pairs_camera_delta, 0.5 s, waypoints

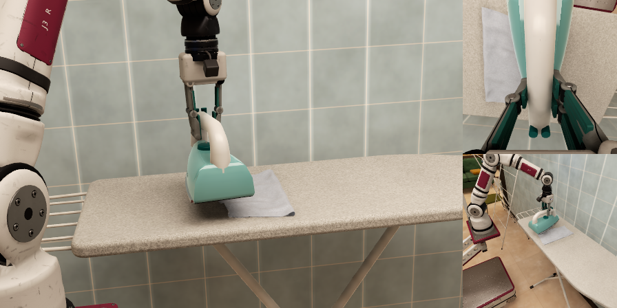R -50 -52 1142, 4 96 28, -97 11 -24, 28. Camera 1302, -5 -96 -28

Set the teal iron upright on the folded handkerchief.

position x=+87 y=-5 z=+34 rotation rx=+0.6 ry=+8.3 rz=+1.9 grip=-28
